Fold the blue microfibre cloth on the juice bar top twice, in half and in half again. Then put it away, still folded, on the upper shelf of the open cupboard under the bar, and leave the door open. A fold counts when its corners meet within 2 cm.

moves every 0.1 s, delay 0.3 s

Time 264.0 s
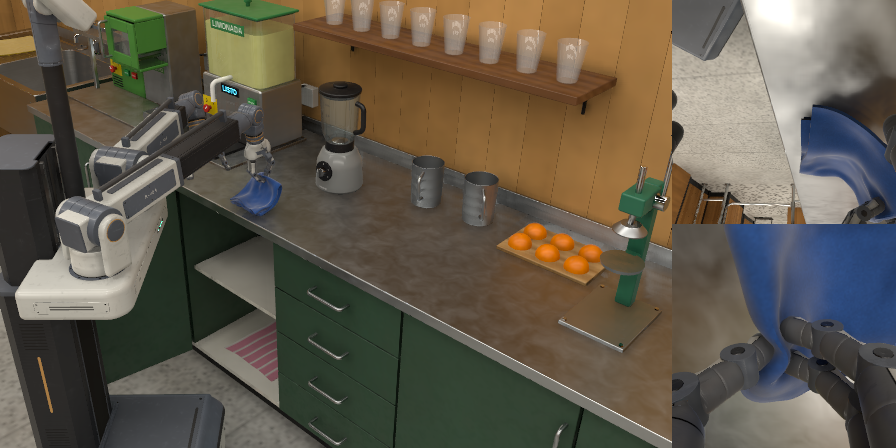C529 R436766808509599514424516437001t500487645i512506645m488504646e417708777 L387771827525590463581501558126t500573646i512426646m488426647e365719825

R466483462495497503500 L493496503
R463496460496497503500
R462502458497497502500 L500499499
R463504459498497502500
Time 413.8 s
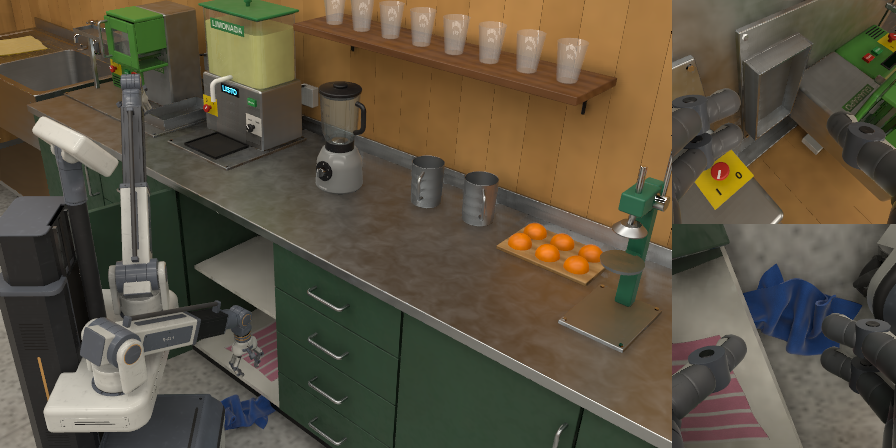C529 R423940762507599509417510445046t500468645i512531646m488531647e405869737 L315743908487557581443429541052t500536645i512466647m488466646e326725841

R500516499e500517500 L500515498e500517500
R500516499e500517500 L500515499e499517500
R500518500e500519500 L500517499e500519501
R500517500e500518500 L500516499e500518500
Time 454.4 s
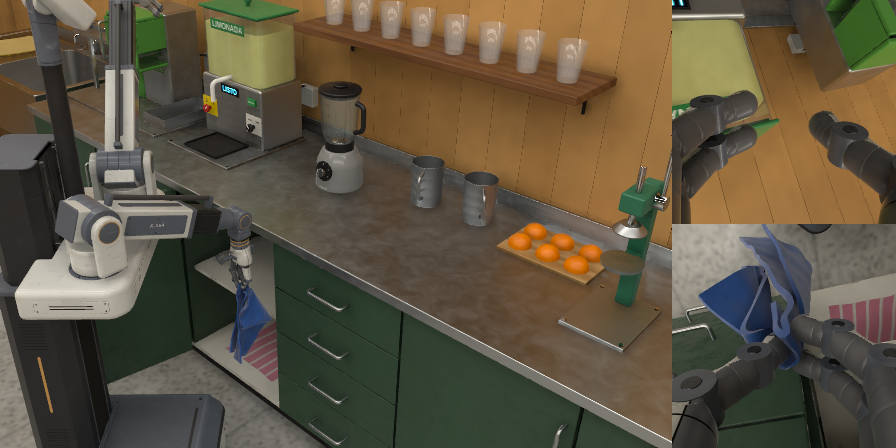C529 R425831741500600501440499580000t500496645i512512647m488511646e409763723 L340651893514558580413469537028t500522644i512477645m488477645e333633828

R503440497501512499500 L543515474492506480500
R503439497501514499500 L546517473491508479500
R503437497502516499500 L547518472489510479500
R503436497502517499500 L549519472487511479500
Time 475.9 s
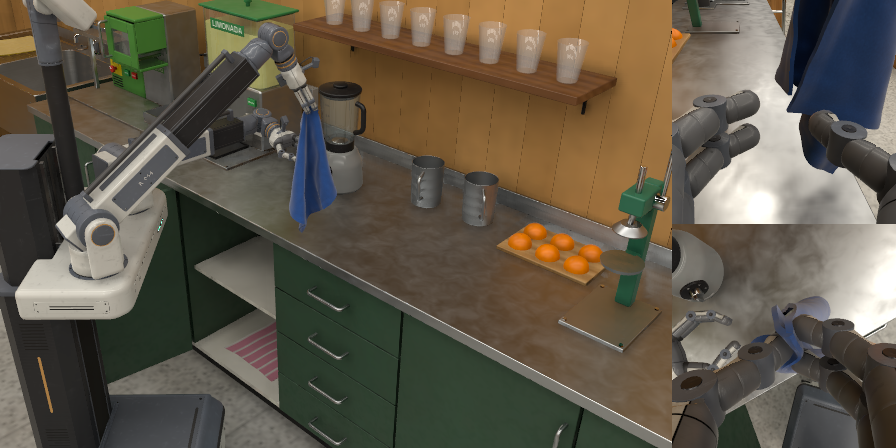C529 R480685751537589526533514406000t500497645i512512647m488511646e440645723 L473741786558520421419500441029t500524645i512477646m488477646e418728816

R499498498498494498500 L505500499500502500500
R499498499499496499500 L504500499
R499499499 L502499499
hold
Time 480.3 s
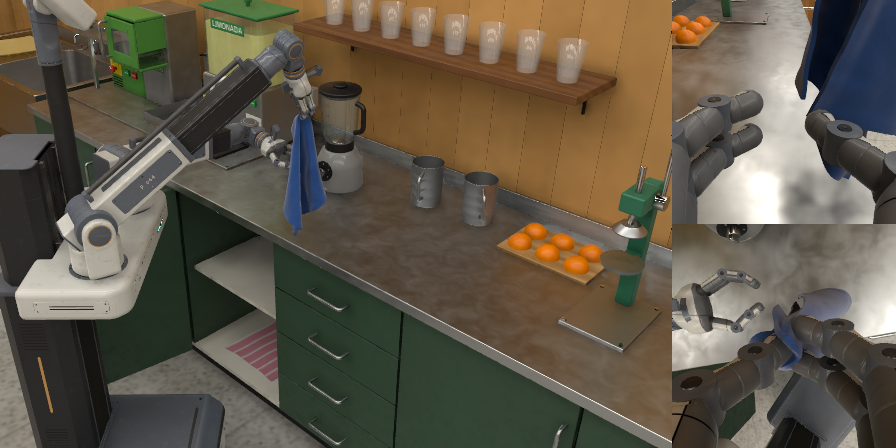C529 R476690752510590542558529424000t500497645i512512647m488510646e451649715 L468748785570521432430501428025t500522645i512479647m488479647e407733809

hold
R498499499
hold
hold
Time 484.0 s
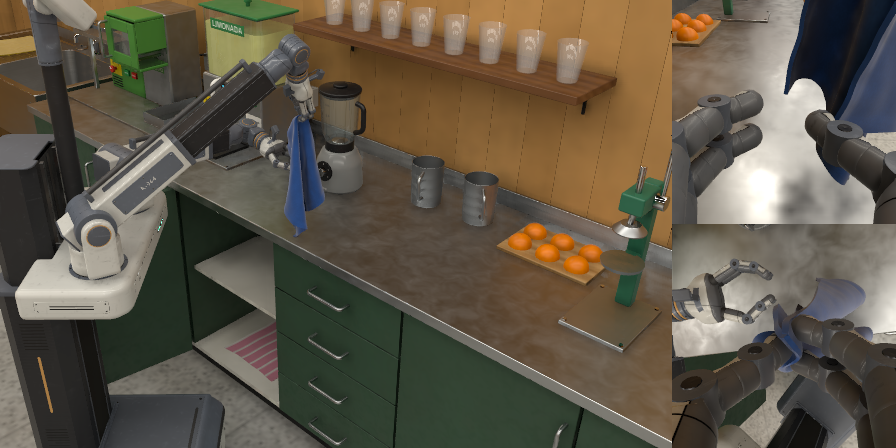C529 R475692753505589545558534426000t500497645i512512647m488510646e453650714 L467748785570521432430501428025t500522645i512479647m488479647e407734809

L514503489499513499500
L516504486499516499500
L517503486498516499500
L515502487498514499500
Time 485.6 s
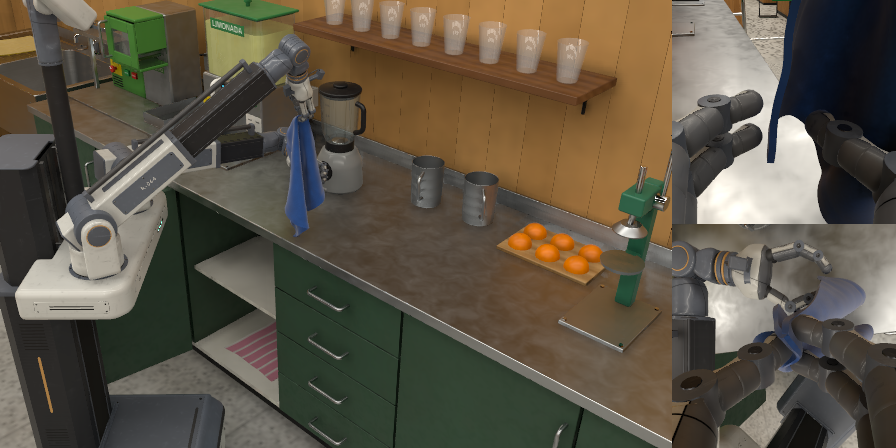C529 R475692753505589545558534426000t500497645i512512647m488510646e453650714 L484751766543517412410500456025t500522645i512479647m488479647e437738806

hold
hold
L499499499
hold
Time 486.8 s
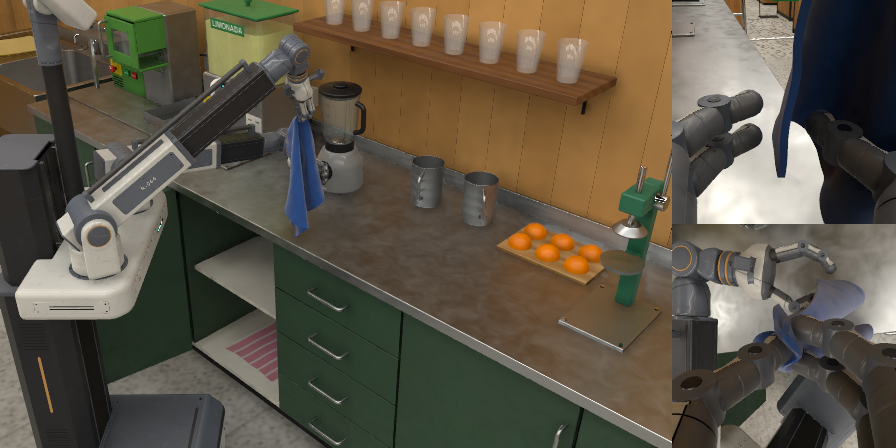C529 R475692753505589545558534426000t500497645i512512647m488510646e453650714 L484751766544517412410500456025t500522645i512479647m488479647e437738806

Lt500499500i500501500m500501500
L500500498t500495500i500506500m500506500
L501502497
Lt500495500i500506500m500506500
Lt500495500i500506500m500506500
Lt500495500i500506500m500506500
Lt500495500i500506500m500506500
Lt500495500i500506500m500506500
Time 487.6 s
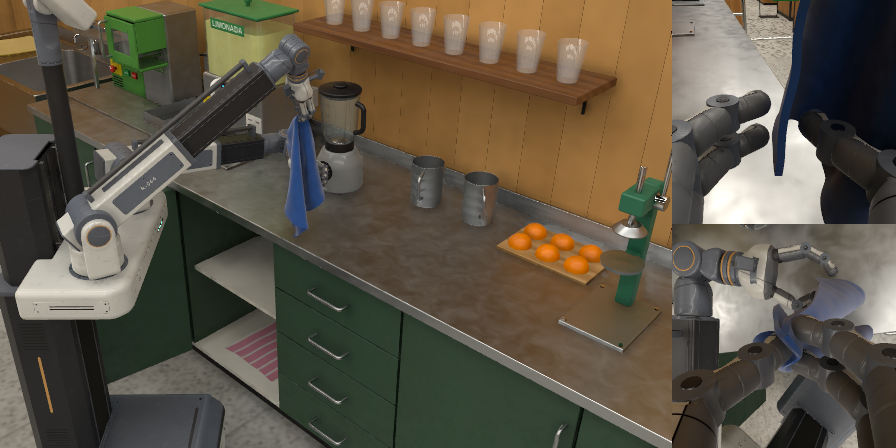C529 R475692753505589545558534426000t500497645i512512647m488510646e453650714 L484752765544517412410500456016t500517645i512484647m488484647e437739805

Lt500495500i500506500m500506500
Lt500495500i500506500m500506500
Lt500495500i500506499m500506499
R501499495 L498496501502500500500t500494500i500507499m500507499
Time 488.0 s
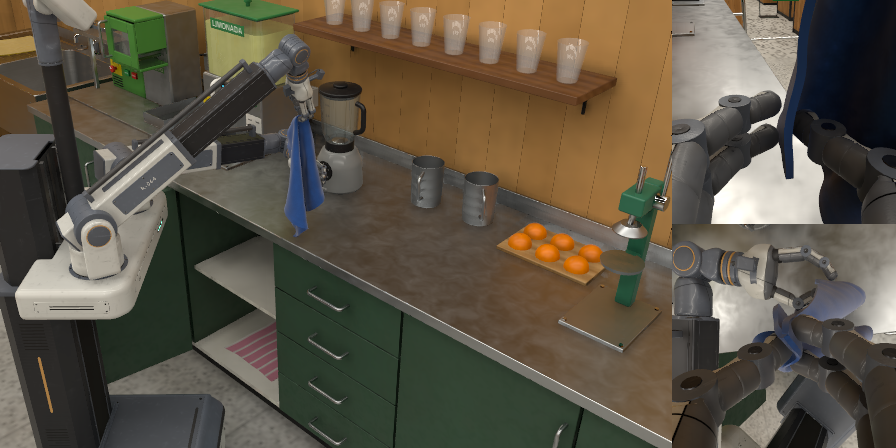C529 R475692753505589545558534426000t500497645i512512647m488510646e453650714 L484752765544517412410500456002t500511645i512492647m488491647e437739805

R504501490500502500500 L497492505504499499500t500498499i500503499m500503499
R508503484500504499500 L495487509507498499500t500489495i500511496m500510496
R511504479501505498500 L493483513510497498500t500480489i500518491m500517491
R514505474501506498500 L492479515513496498500t500474485i500522488m500521489
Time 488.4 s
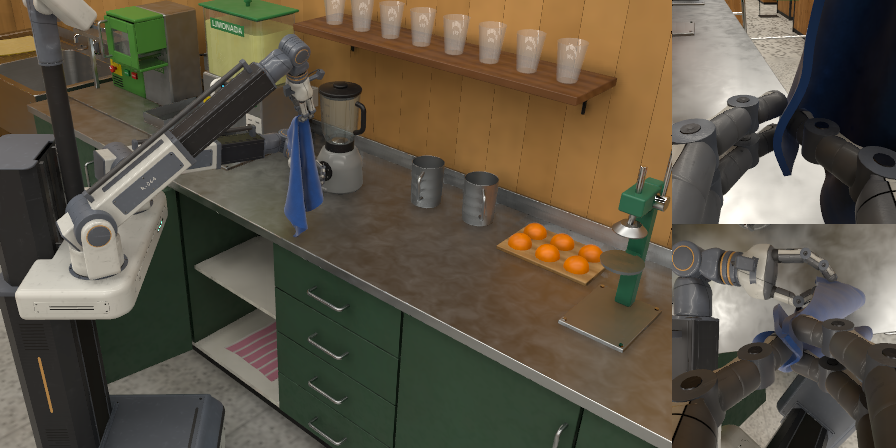C529 R476692751505589545558534426000t500497645i512512647m488510646e453650713 L484751766544519412410501456000t500509647i512494648m488494648e436737806

R515507471501507497500 L492476515516496498500t500475486i500521489
R515509471501507497500 L492473515517497498500
R514510473501507497500 L493472514517498498500
R512510478501506497500 L494472510517498498500
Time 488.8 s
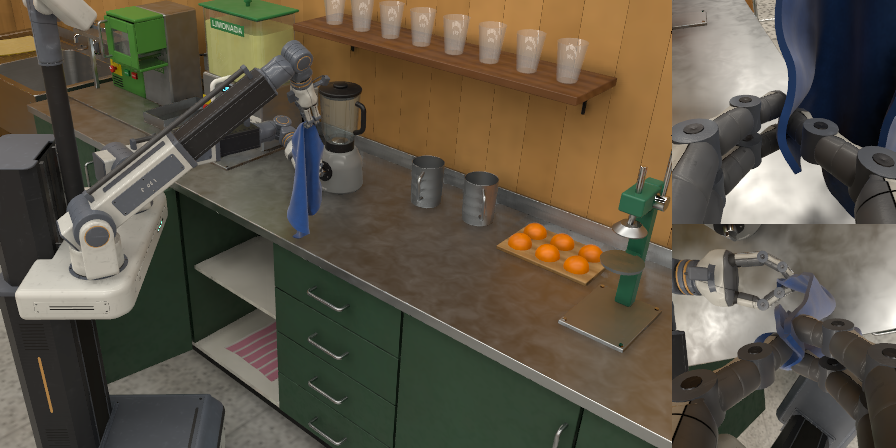C529 R481695742510589545553534422000t500497645i512512647m488511646e455654704 L482745772549531418413510452000t500508646i512495648m488496647e431724807

R510510483501504497500 L496473506517499498500
R507513488502502496500 L498472501518500498500
R506516491503499496500 L499471498519501498500
R505519492504496494500 L500469497522502498500
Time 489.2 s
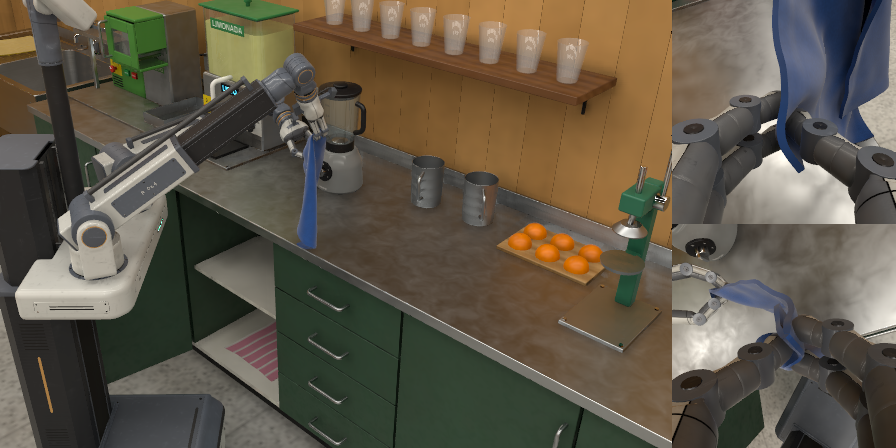C529 R487699733518587545547533418000t500497645i512512647m488511646e455657697 L480736777552547429415523453000t500508646i512495648m488497647e428710806

R504522493505493492500 L500467496524502498500
R503526493506491491500 L501465495525502499500
R503527494506490490500 L501465495526503499500
R503527495506490489500 L501467495525503500500
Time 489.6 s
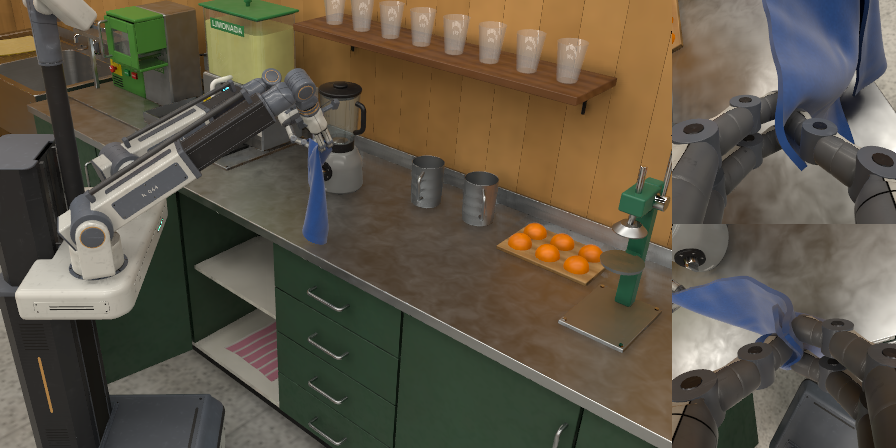C529 R491707729523583550552533421000t500497645i512512647m488511646e454669690 L480723778553566447415540465000t500508646i512495648m488497647e428688796

R502527495507489489500 L501469495524503501500
R501525496507489489500 L502472495521503502500
R500523497506490489500 L502475494518503502500
R498522502505490488500 L503478493515504503500
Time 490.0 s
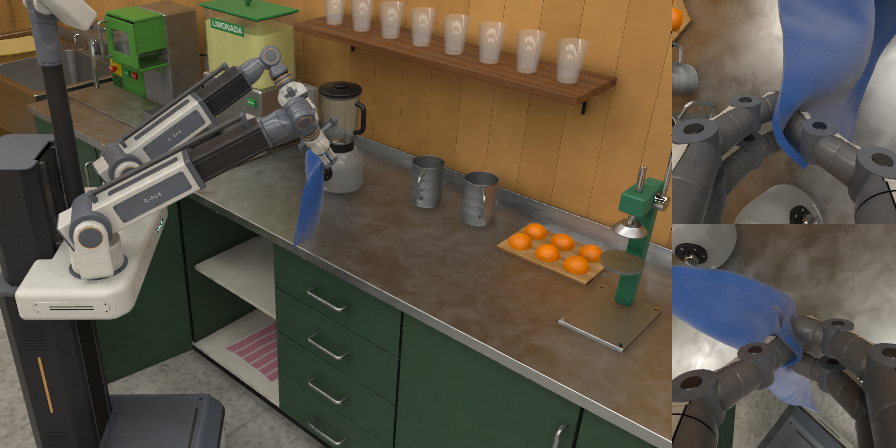C529 R492719727526575561568531433000t500497645i512512647m488510646e453684682 L480709777551581472414549485000t500507646i512495648m488497647e430670783

R497521505505490487500 L503481492513505504500
R495520510506489486500 L505483489512506506500
R494520514506488484500m500485493 L506483487512506506500
R493518516505489484500 L507485486511506507500
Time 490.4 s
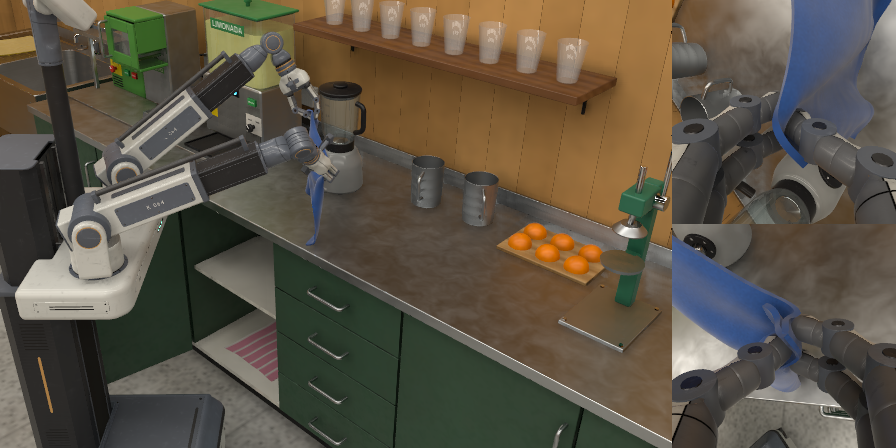C529 R492729727528564571582523447000t500497645i512512647m488510646e451698678 L482700775547588491412547503000t500507646i512495648m488497647e434659773

R493516515504491486500 L506487487509506507500
R494512512503494489500 L505490490506505505500
R496507508503496493500 L503493493504503503500
R497503504501498496500 L500496496502502502500
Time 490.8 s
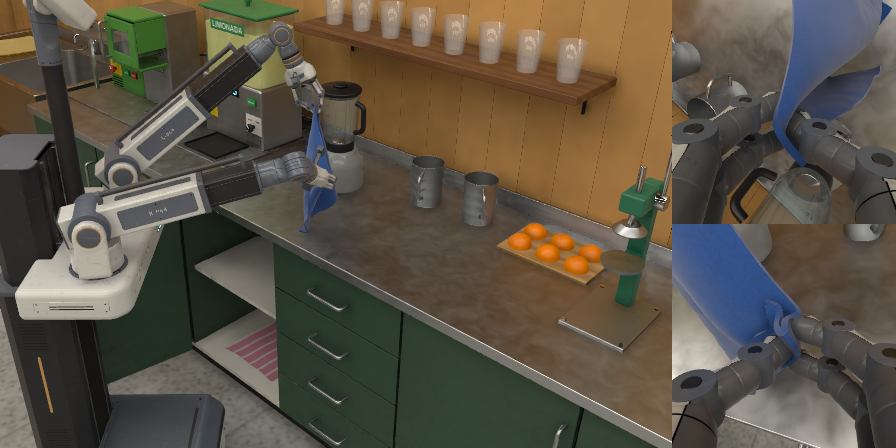C529 R491737733528554580592510461000t500497645i512512647m488510646e449708678 L484694771539592502409539516000t500507646i512495648m488497647e440653765

hold
hold
hold
hold
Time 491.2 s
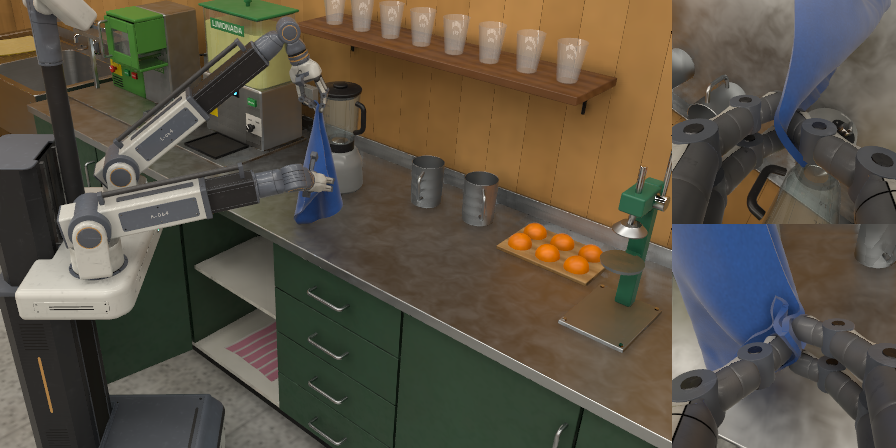C529 R489741737529547583595500467000t500497645i512512647m488510646e447714680 L486692768534594506408532523000t500507646i512495648m488497647e445649761

hold
R499498501 L499498501
hold
R499499500
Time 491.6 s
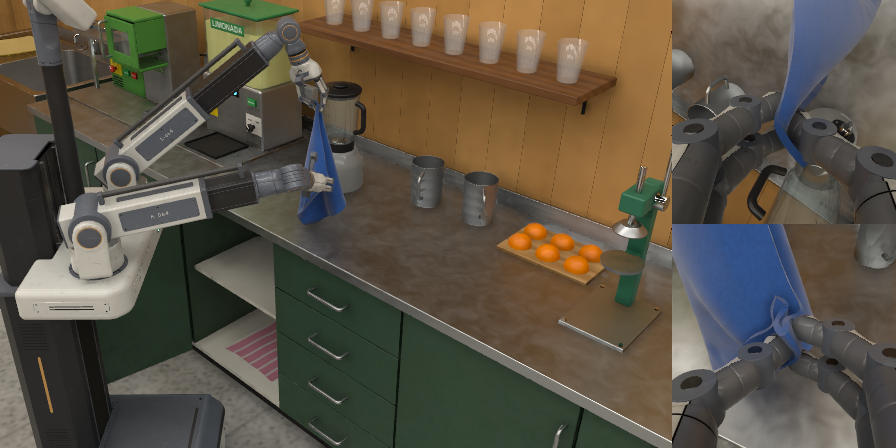C529 R489741737529547583595500467000t500497645i512512647m488510646e447714680 L486692768534594506408532524000t500507646i512495648m488497647e445649761

hold
hold
hold
hold
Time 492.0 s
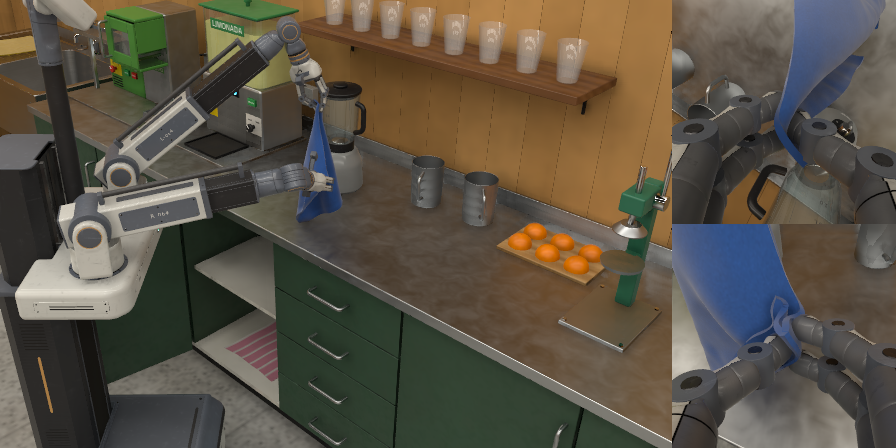C529 R489741737529548583595500467000t500497645i512512647m488510646e447714680 L486692768534594506408532524000t500507646i512495648m488497647e445649761

R499499500501499500500t500519489i500483492m500487494
Rt500506495i500491496m500495497
R499499499500500500500t500489500i500503499m500506500
Rt500481501i500509500m500512501
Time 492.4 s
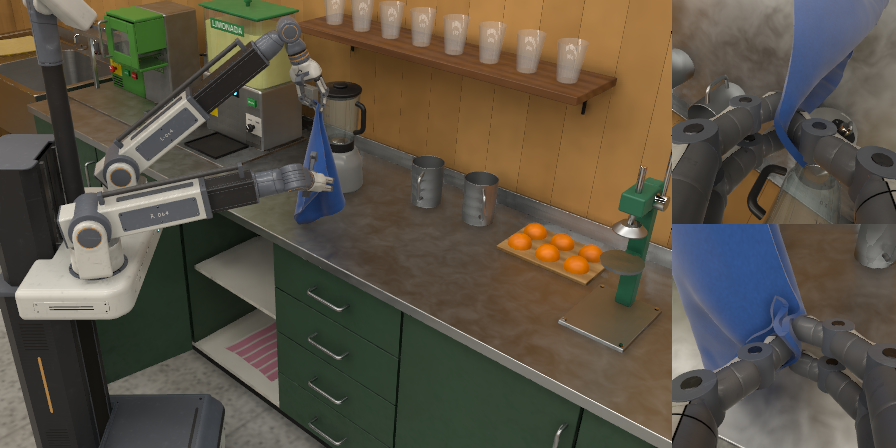C529 R489741737529547583595500468000t500497645i512512647m488510646e447714680 L486692768534594506408532524000t500507646i512495648m488497647e445649761

Rt500480501i500511500m500513501
hold
Rt500495500i500504500m500504500
Ri500501500
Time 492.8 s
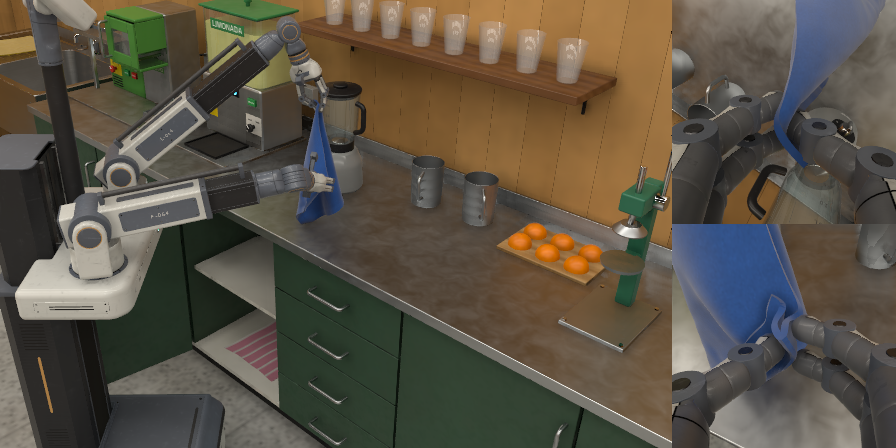C529 R489741737528547584595500468008t500489645i512514646m488514646e447714680 L486692768534594506408532524000t500507646i512495648m488497647e445649761

Rt500501500m500499500
Rt500501500
R497496496
R494491487
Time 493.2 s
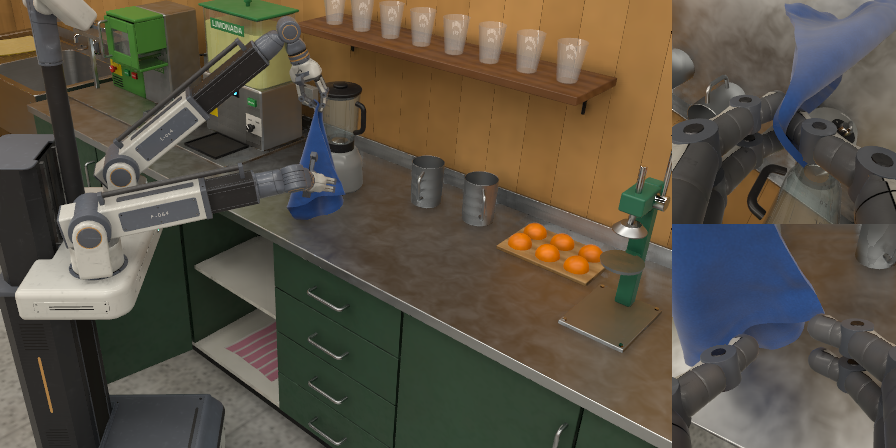C529 R489741737528547584595500468030t500476645i512522647m488523647e447714680 L486692768534594506408532524000t500507646i512495648m488497647e445649761

R492491479501499500500
R493498476504498499500
R495509477508495498500
R498522480511493497500
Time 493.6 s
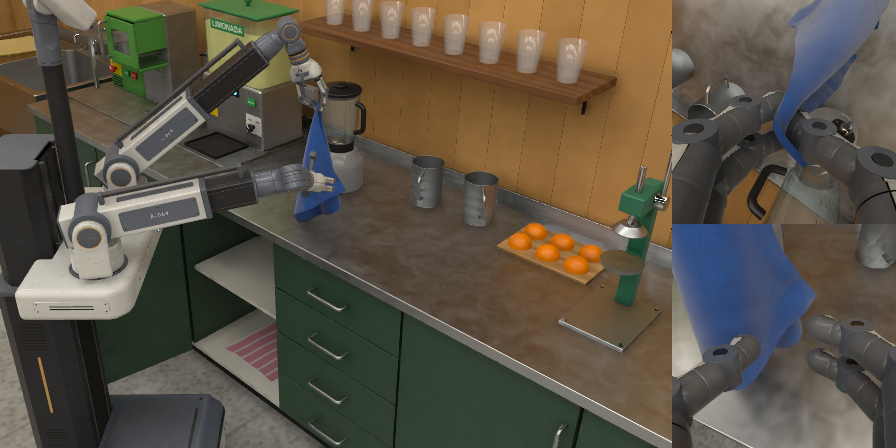C529 R488739733528547584595500468028t500477645i512522647m488522647e446713676 L486692768534594506408532524000t500507646i512495648m488497647e445649761

R501529483512492497500
R501530486512492497500
R501526488511494497500
R500519491508495497500
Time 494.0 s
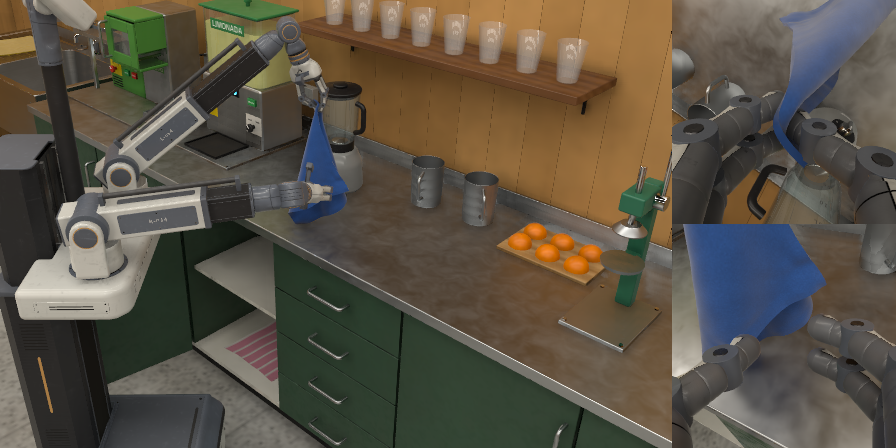C529 R486743725524538590597501474028t500477645i512522647m488522647e446721667 L486692768534594506408532524000t500507646i512495648m488497647e445649761

R500512494505497498500
R499505497
hold
R499498500500500500500
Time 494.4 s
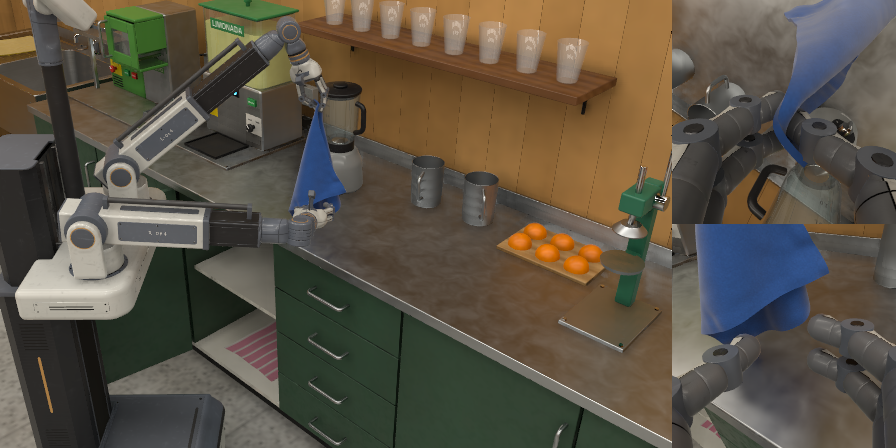C529 R487754720516522596599500483028t500477645i512522647m488522647e451738660 L486692768534594506408532524000t500507646i512495648m488497647e445649761

hold
hold
hold
hold
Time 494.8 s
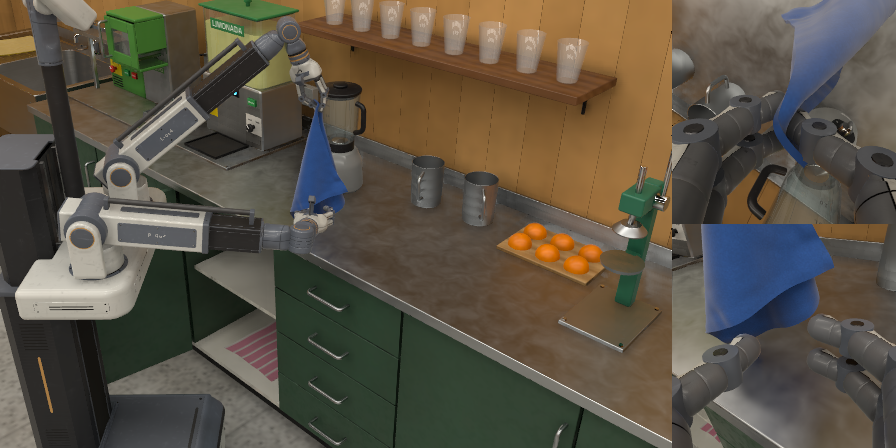C529 R487756720515520597599500484028t500477645i512522647m488522647e452740660 L486692768534594506408532524000t500507646i512495648m488497647e445649761

hold
hold
hold
hold
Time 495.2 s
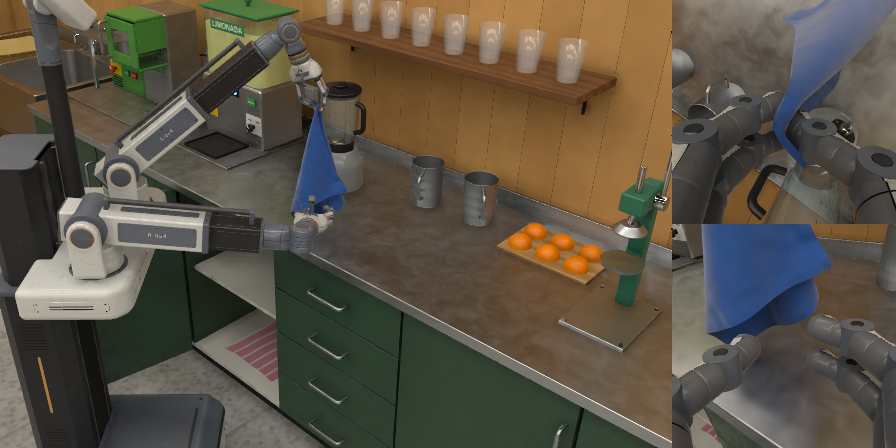C529 R487756720515520597599500485028t500477645i512522647m488522647e452740660 L486692768534594506408532524000t500507646i512495648m488497647e445649761

hold
hold
hold
hold
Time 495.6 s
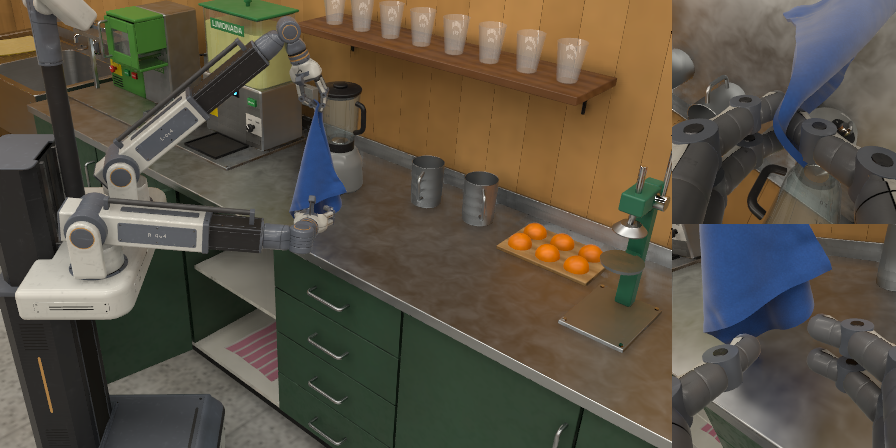C529 R487756720515520597599500484028t500477645i512522647m488522647e452740660 L486692768534594506408532524000t500507646i512495648m488497647e445649761

hold
hold
hold
hold
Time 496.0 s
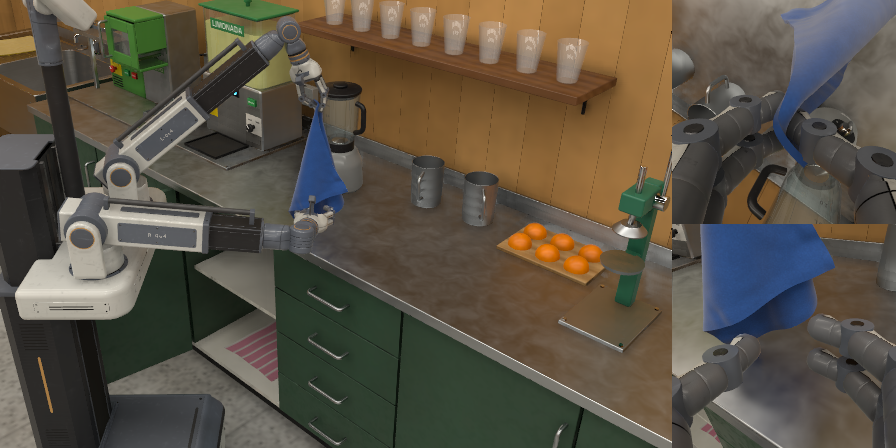C529 R487756720515520597599500484028t500477645i512522647m488522647e452740660 L486692768534594506408532524000t500507646i512495648m488497647e445649761

hold
hold
hold
hold
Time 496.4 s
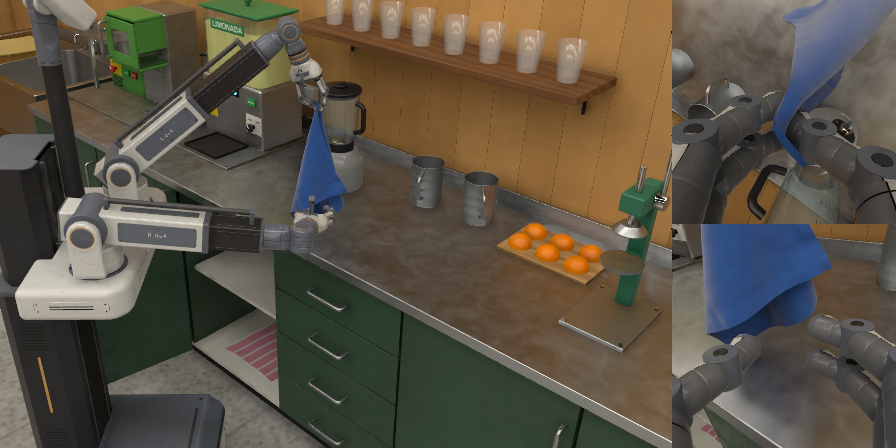C529 R487756720515520597599500484028t500477645i512522647m488522647e452740660 L486692768534594506408532524000t500507646i512495648m488497647e445649761

hold
hold
hold
hold
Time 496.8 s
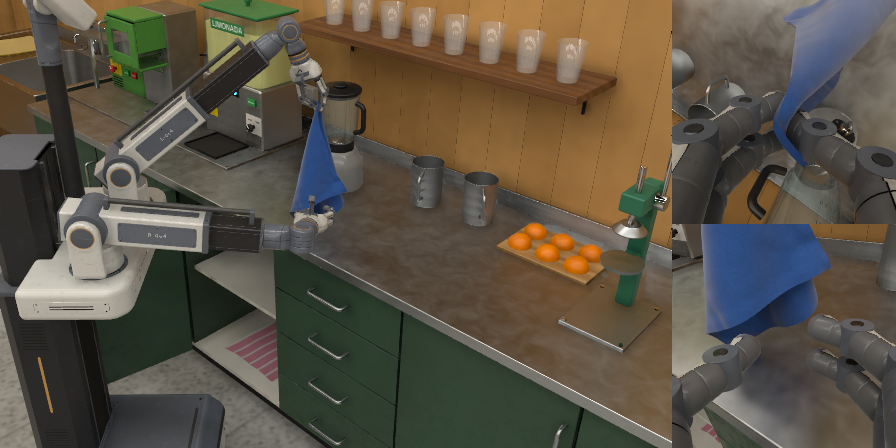C529 R487756720515520597599500484028t500477645i512522647m488522647e452740660 L486692768534594506408532524000t500507646i512495648m488497647e445649761

hold
hold
hold
hold
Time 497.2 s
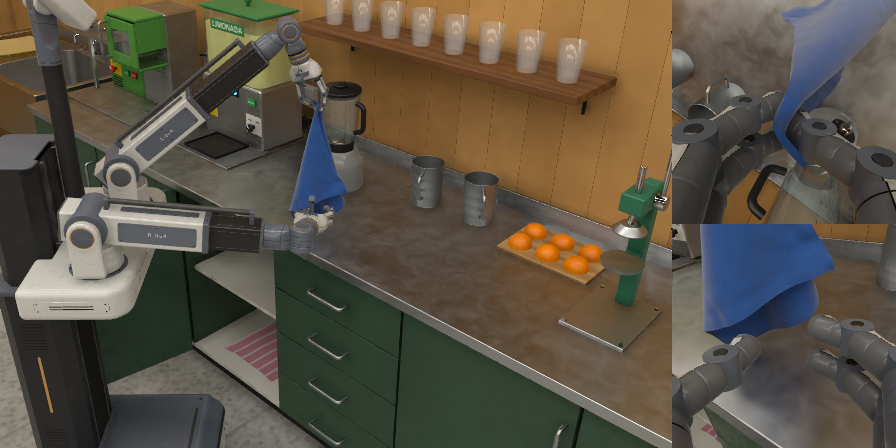C529 R487756720515520597599500484028t500477645i512522647m488522647e452740660 L486692768534594506408532524000t500507646i512495648m488497647e445649761

hold
hold
R495498501 L499498500501502500500
R491497502 L499498500502504500500
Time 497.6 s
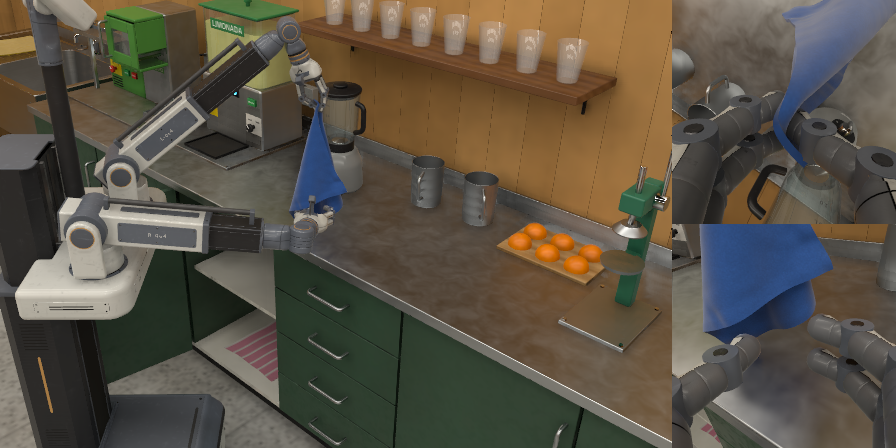C529 R487756720515520597599500484028t500477645i512522647m488522647e452740660 L486692768534594506408532524000t500507646i512495648m488497647e445649761

R489496503501499500500 L499498500503508501500
R489496503 L500498500505513501500
R490496503 L501497500506517501500
R490496503 L501497500507519501500
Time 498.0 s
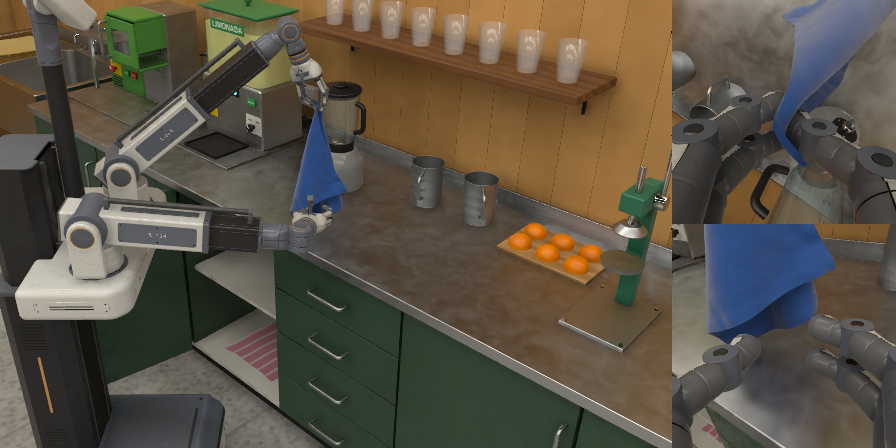C529 R485755720515520597599500485028t500477645i512522647m488522647e450740660 L486692768534594506409531528000t500507646i512495648m488497647e446649761

R490496503501500500500 L501496501508522502500
R489496503 L502496501509525502500
R489496503 L502496501510527502500
R490495503501500500500 L502497501510528502500
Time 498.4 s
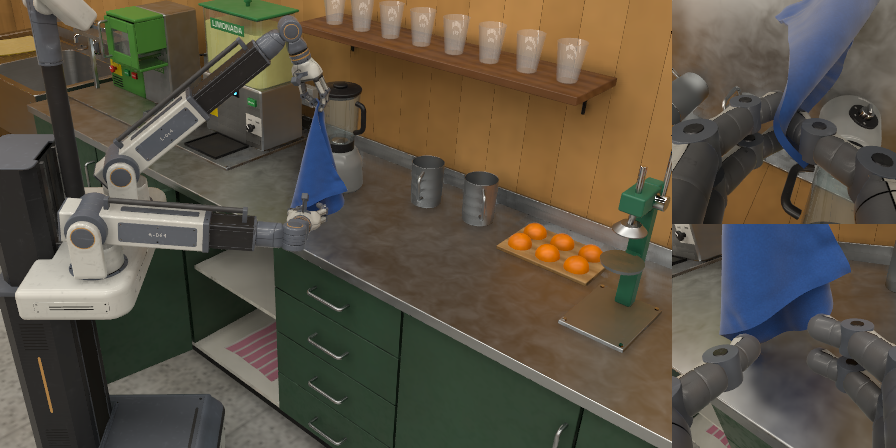C529 R481754722514519597599500485028t500477645i512522647m488522647e447739661 L487691769534594506417527549000t500507646i512495648m488497647e446648761

R490496503 L502497500510528502500
R490496503 L502496500510529502500
R491496502 L502496501510529502500
R493497501 L502496501510529502500
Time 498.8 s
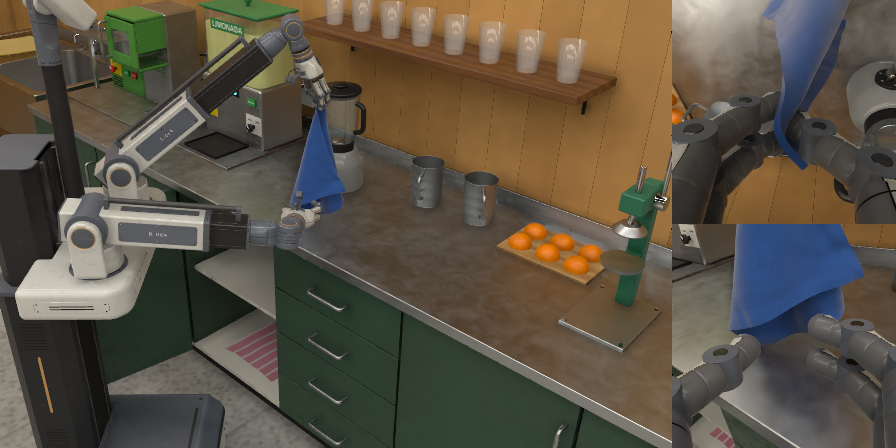C529 R477753723515518597599501485028t500477645i512522647m488522647e442738662 L488690769533594506446514583000t500507646i512495648m488498647e449647762

R496498501 L502496501510527502500
L502496500510526501500
L501497500509524501500
L501497500507521502500
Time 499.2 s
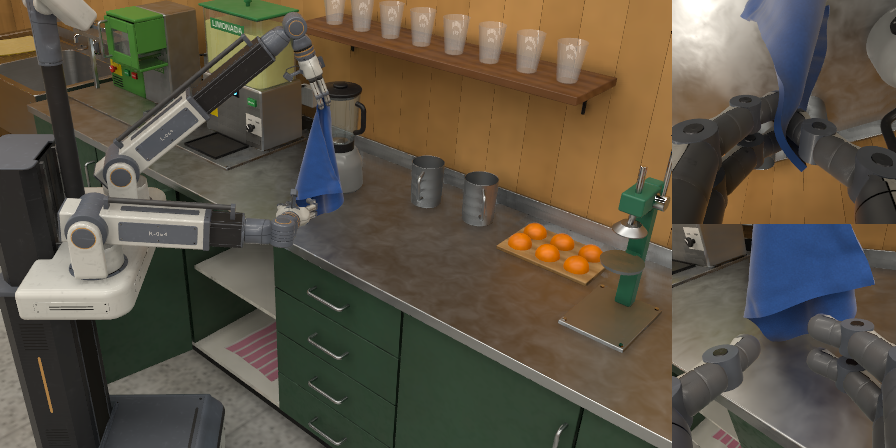C529 R474752724515518597599501485028t500477645i512522647m488522647e439738663 L489689769532594506485499599000t500507646i512495648m488498647e450646762

L501497501506518502500
L501497501505515501500
L500498500504510500500
L499498500502506500500
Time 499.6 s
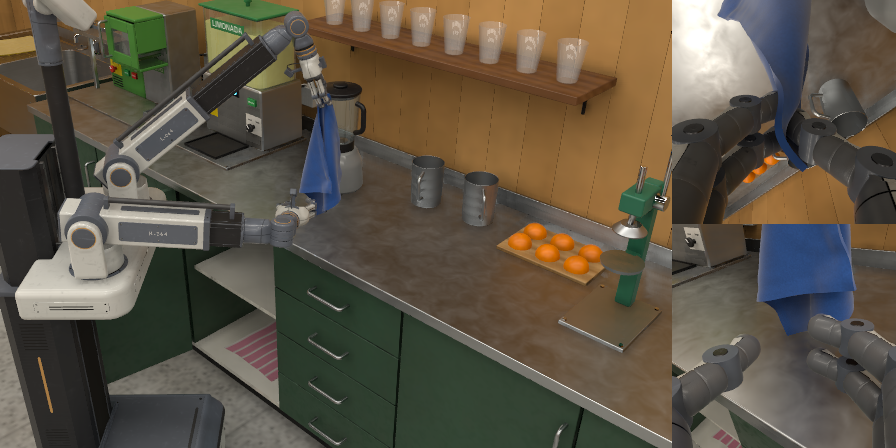C529 R474752724515518597599501485028t500477645i512522647m488522647e439738663 L491688770532595506519488597000t500507646i512495648m488498647e452645763

L499498500501503500500
L499498500
hold
hold
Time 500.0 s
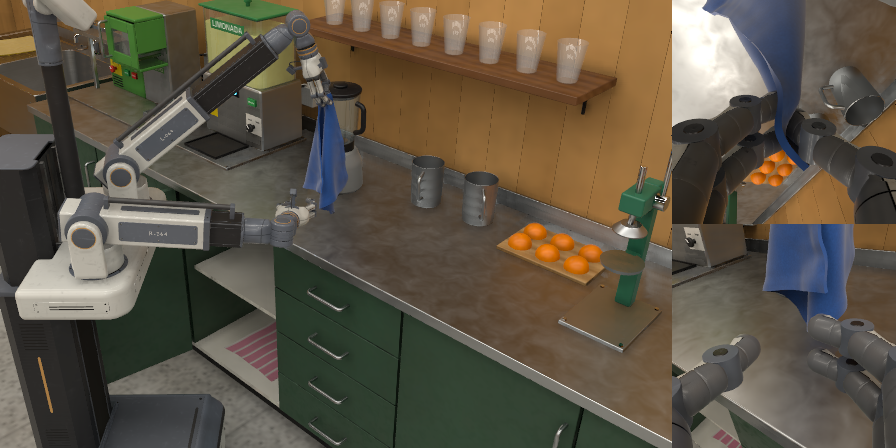C529 R474752724515518597599501485028t500477645i512522647m488522647e439738663 L491688770532595506531483594000t500507646i512495648m488498647e452645763

hold
hold
hold
hold
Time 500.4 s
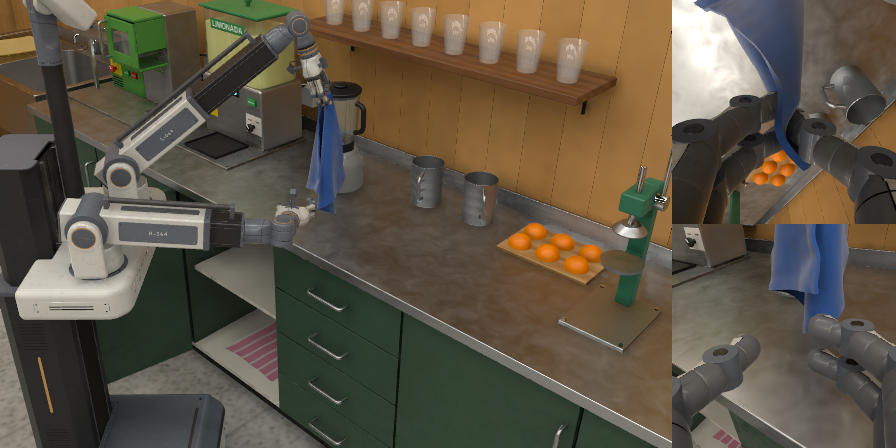C529 R474752724515518597599501485028t500477645i512522647m488522647e440738663 L491688770532595506532483593000t500507646i512495648m488498647e452645763

hold
hold
hold
hold
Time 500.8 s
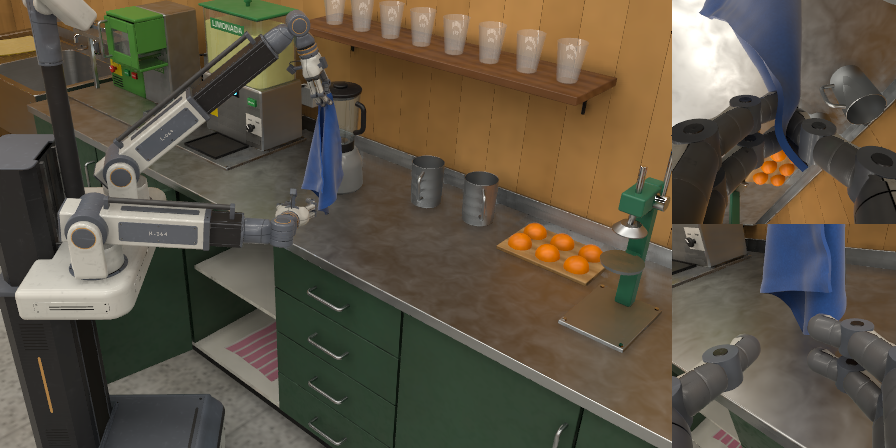C529 R474752724515518597599501485028t500477645i512522647m488522647e440738663 L491688770532595506532483593000t500507646i512495648m488498647e452645763

hold
hold
hold
hold
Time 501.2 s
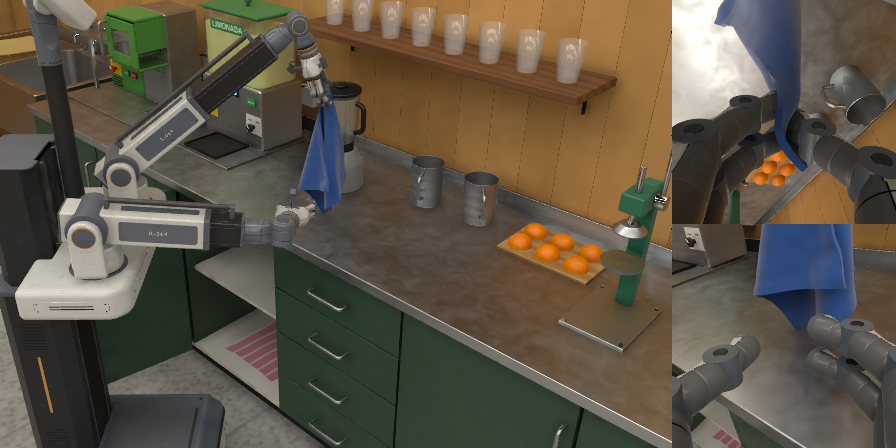C529 R474752724515518597599501485028t500477645i512522647m488522647e440738663 L491688770532595506532483593000t500507646i512495648m488498647e452645763

hold
hold
hold
hold
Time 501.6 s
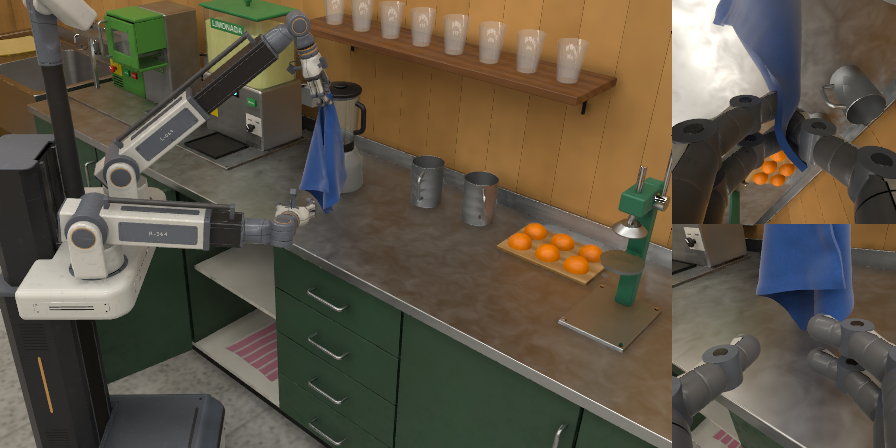C529 R474752724515518597599501485028t500477645i512522647m488522647e440738663 L491688770532595506532483593000t500507646i512495648m488498647e452645763

hold
hold
hold
hold
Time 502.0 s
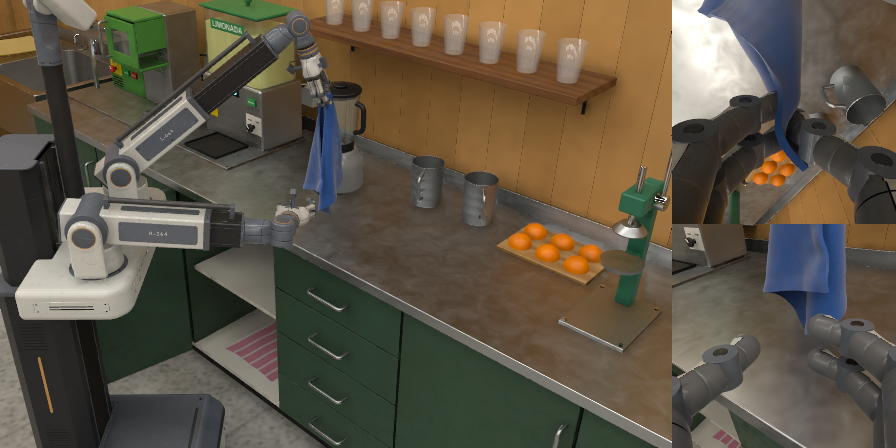C529 R474752724515518597599501485028t500477645i512522647m488522647e440738663 L491688770532595506532483593000t500507646i512495648m488498647e452645763

hold
hold
hold
hold
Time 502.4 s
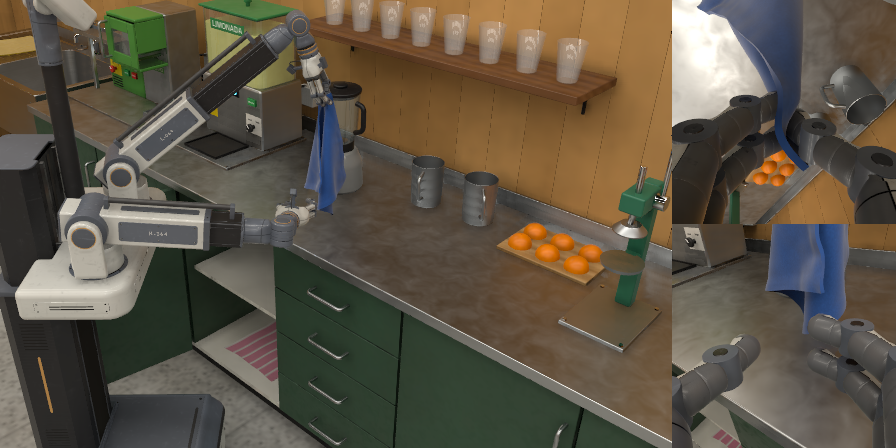C529 R474752724515518597599501485028t500477645i512522647m488522647e440738663 L491688770532595506532483593000t500507646i512495648m488498647e452645763

hold
hold
hold
hold
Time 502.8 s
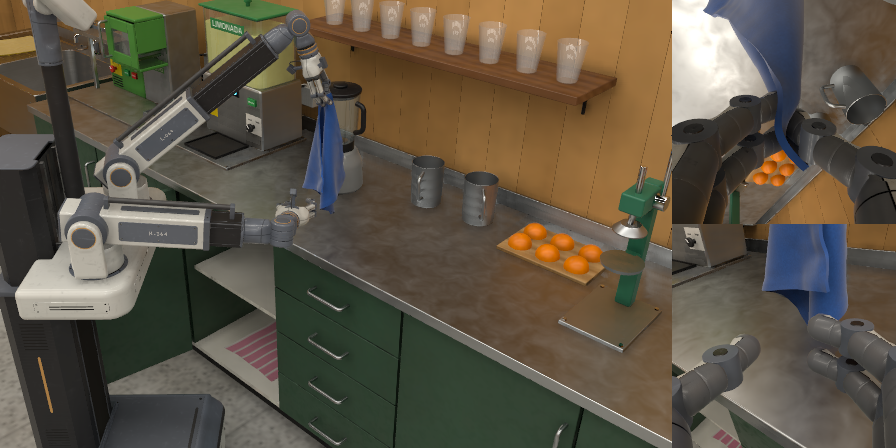C529 R474752724515518597599501485028t500477645i512522647m488522647e440738663 L491688770532595506532483593000t500507646i512495648m488498647e452645763

hold
hold
hold
hold
